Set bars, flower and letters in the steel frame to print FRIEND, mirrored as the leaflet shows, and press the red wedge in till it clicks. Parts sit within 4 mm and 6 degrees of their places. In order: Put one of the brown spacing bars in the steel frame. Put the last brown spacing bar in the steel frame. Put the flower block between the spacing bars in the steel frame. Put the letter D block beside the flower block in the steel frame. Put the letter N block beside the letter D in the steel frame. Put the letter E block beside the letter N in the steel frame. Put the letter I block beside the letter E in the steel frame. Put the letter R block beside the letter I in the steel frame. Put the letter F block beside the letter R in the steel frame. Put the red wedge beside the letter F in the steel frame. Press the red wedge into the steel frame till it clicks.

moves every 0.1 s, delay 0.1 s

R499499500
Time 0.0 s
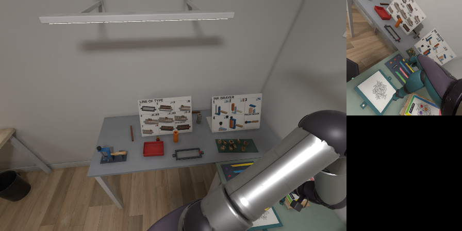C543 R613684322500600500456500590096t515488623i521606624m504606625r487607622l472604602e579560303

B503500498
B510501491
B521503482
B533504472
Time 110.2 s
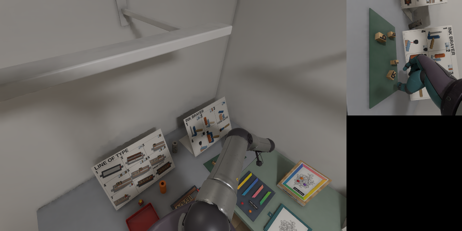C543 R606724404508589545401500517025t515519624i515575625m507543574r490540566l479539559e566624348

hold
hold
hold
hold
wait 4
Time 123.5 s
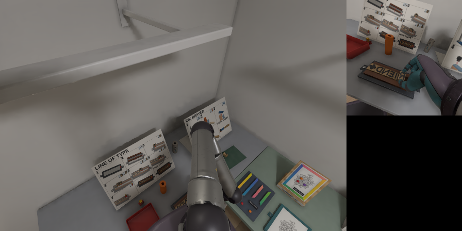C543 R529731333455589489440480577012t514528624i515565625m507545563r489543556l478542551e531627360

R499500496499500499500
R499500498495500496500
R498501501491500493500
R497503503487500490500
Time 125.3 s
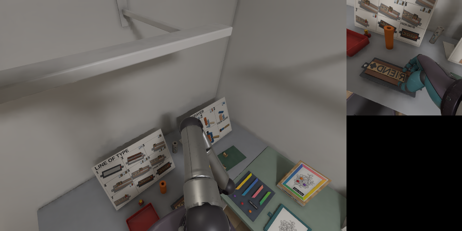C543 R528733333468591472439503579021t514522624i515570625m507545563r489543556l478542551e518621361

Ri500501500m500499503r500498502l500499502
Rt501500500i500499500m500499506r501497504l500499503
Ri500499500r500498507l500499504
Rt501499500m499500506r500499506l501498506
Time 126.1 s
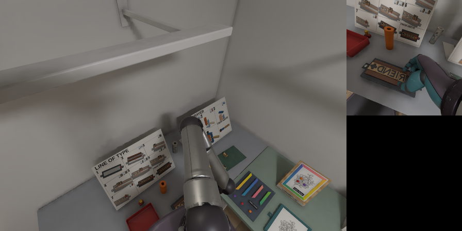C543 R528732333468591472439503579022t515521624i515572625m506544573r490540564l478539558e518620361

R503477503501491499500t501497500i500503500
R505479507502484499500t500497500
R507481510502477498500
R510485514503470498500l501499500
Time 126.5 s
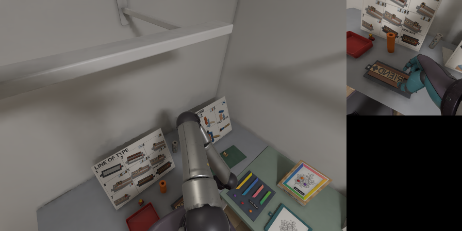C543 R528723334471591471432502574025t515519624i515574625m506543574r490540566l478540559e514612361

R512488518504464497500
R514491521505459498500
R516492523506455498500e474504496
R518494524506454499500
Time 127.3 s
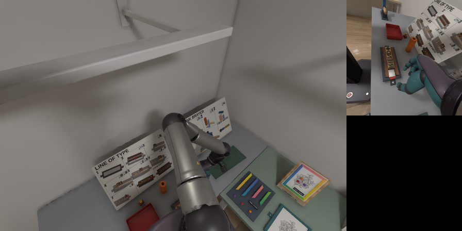C543 R540718349505596471401501488026t515518624i515575625m506544574r490540566l479539559e499613358

R522499526506454502500
R522499526505453503500
R523499526505453504500
R523499526504453505500
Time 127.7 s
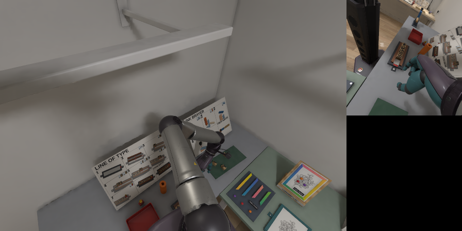C543 R548718358514598484422501438026t515518624i515575625m506544574r490540566l479539559e496617357

R523499526503454505500
R522499526502454505500
R522500525501454506500
R522501525501454506500
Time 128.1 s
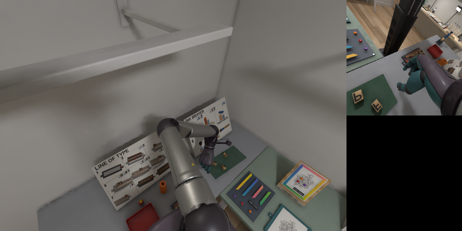C543 R555718368514599496466501406026t515518624i515575625m506544574r490540566l479539559e494619357

R522503525500454506500
R521504524499454506500
R520506522499456505500
R517507519498460504500
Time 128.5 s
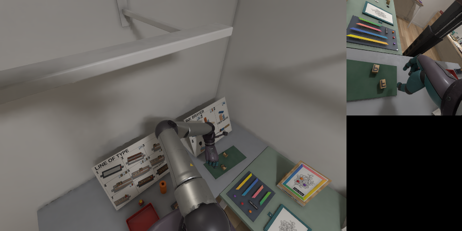C543 R563719377507600501520500402026t515518624i515575625m506544574r490540566l479539559e492622356

R514509516498466503500
R511510512498473503500
R508512508499479502500
R505514504500487501500
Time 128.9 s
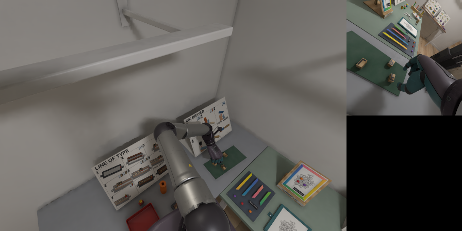C543 R568722383501600500559500419026t515518624i515575625m506544574r490540566l479539559e491624355

R502514502500493500500
R501510500
hold
hold
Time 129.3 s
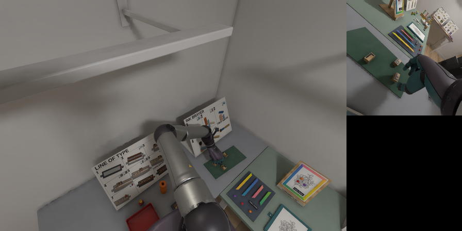C543 R569727385500600500568500427026t515518624i515575625m506544574r490540566l479539559e491627355

R500500499
hold
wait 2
R501507500500498500500
R501514500500496500500
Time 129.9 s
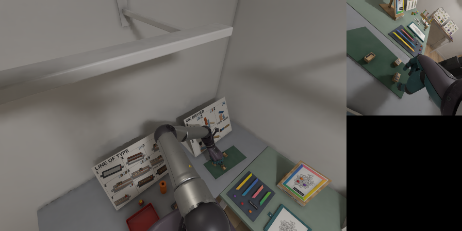C543 R569727385500600500568500427026t515518624i515575625m506544574r490540566l479539559e491627355

R501518500
R501517500
R501512500
R501508500
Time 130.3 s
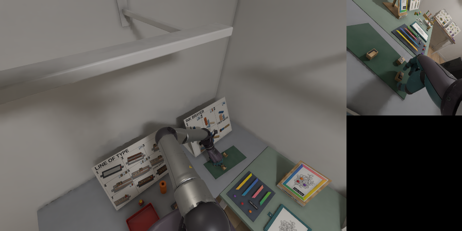C543 R569734385500600500571500429026t515518624i515575625m506544574r490540566l479539559e492632355

hold
hold
R500500499
Rt500505500i500496500
hold
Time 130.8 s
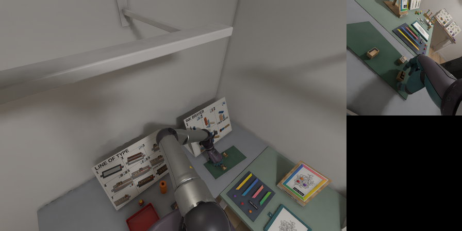C543 R569734385500600500571500429026t515518624i515575625m506544574r490540566l479539559e493633355

Ri500496500
Rt500504500i500496500
Ri500496500
Rt500503500i500496500
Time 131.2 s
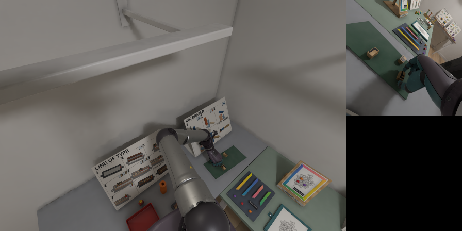C543 R569735385500600500571500429018t515524624i516570625m506544574r490540566l479539559e493633355

Rt500503500i499496500
Rt500503500i499496500
Rt500503500i500495500
Rt500502499i500497499
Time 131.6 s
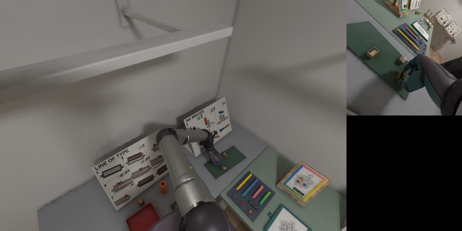C543 R569734385500600500571500429014t515526624i515567626m506543574r490540566l479539559e493633355

Rt500507499i501492498m500500498r500500499l500501499
Rt501513497i502488496m500500497r500500497l500500497
R500498499t501514496i502487496m500500497l501500497
R500495499t501515496i502486496m500500497r500500497l501500497
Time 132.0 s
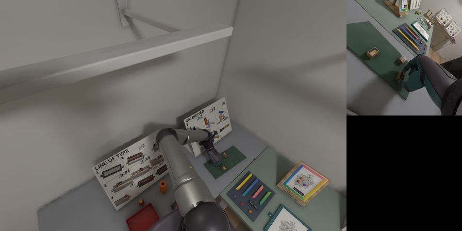C543 R569735385500600500571500429012t515527624i515565625m506544572r490540564l479539558e493633355

R500489499m500500497r500500497l501501498
R501483499m500500497l500500498
R501479499m500500497r500500497l500500498
R500477499
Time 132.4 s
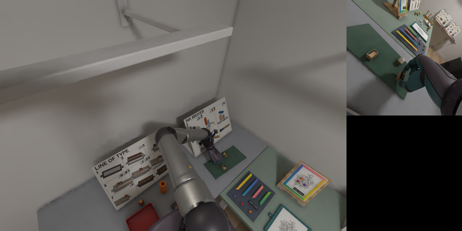C543 R569730385500600500571500429012t515527624i515565625m506544568r490540560l479539554e491629355

R500481499m500500497r500501497l500501498
hold
Rm500500497r500501498l500501498
R500499499
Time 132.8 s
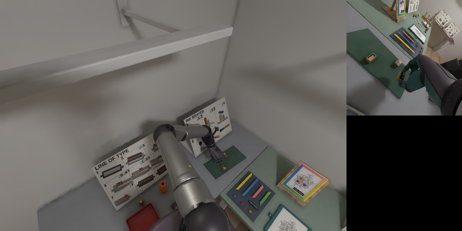C543 R569725385500600500571500429012t515527624i515565625m506544566r490541558l479540553e490626355

hold
Rm500501498r500501499l500501499
R498495496
R493486491499501500500
R485481481498501498500r500501499
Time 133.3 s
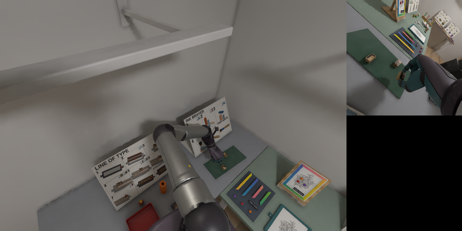C543 R568724384500600500571500429013t515527624i515565625m506545563r490542556l478541551e489625354

R474481468497502497500
R463487454496503495500
R454493444495504495500
R450497438494504495500
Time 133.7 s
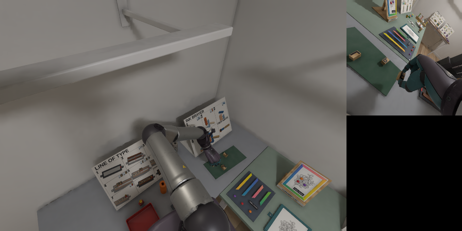C543 R560719373504600497569495428013t515527624i515565625m506545563r490542556l478542551e479621350

R449499436493505495500
R451501436493505495500
R453504439493504495500
R458509446494504496500
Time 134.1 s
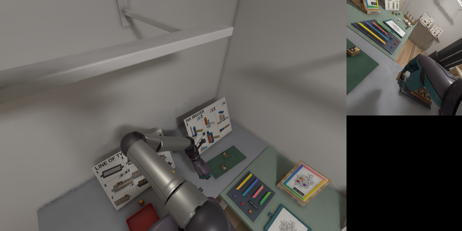C543 R543719352510599489564485425012t515528624i515565625m506545563r490542556l478542551e462619338

R466516457495503496500
R477520470496503497500
R488521483
R496516492
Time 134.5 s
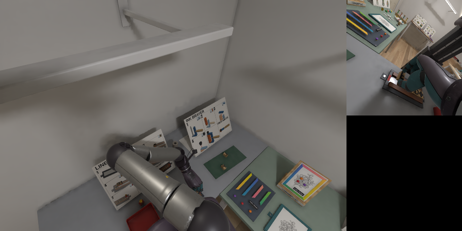C543 R532724338514598483561478424012t515528624i515565625m506545563r490542556l478542551e452622327

R500510498
hold
hold
hold
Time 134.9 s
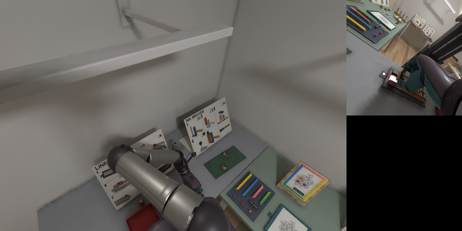C543 R531727337514597483560478424012t515528624i515565625m506545563r490542556l478542551e452625326

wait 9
R502504499500499501500
R503507499501498502500
R502510499
R501508499501499502500
R499506499
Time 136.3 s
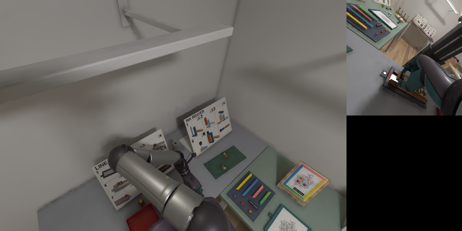C543 R532729336513598483562479424012t515528624i515565625m506545563r490542556l478542551e452625327

R498503498
R497501499
R498500499501500501500
R500500498505500503500
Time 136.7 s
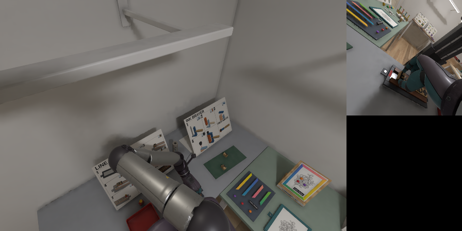C543 R531731336512598484562480424012t515528624i515565625m506545563r490542556l478542551e452626327

R503501497509500507500
R504504495513500511500
R505506494514500512500
R504505496511500508500
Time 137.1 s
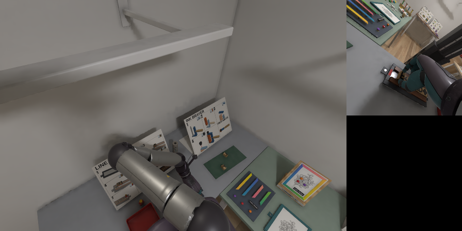C543 R531732336503600494563493423012t515528624i515565625m506545563r490542556l478542551e454619330

R503503498506500504500t501510498i501490498
R501501499t500504499i500497499
Rt500499500i500501500
R501500499t500497500i500503500
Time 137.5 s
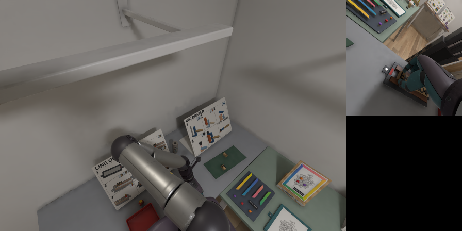C543 R531733335498600502564502423013t515527624i515566625m506545563r490542556l478542551e456617332

Rt500495500i500505500
hold
Ri500504500
hold
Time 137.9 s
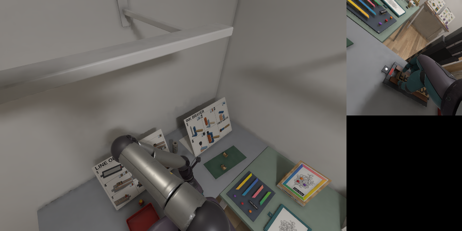C543 R531733335498600502564502423019t515523624i515570625m506545563r490542556l478542551e456617332

Ri500502500
R501498499
R501496499
Rm500500502r500499502l500499501
Rm500499506r500497503
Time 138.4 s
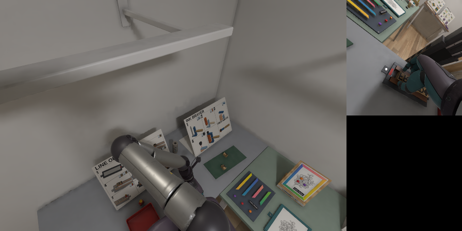C543 R531733335498600502564502423022t515522624i515572625m506545563r490542556l478542551e455616332

Rm500498507r500499506l500499504
Rt500499500m500499507r500499504
Rm500500506r500500503l501499506
R501498500r500500502
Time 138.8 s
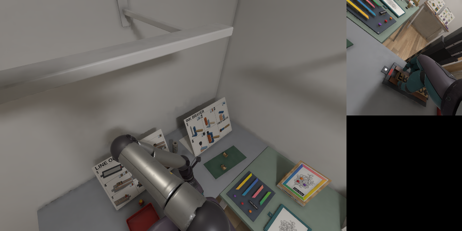C543 R531732335498600502564502423021t515522624i515572625m506543570r490541561l478540554e455616331

R501492500r500500502l501499504
R501483500m500500501r500500502l500500502
R500470499500499500500m500500501r500500502
R497460499500497500500r500500502l500500501
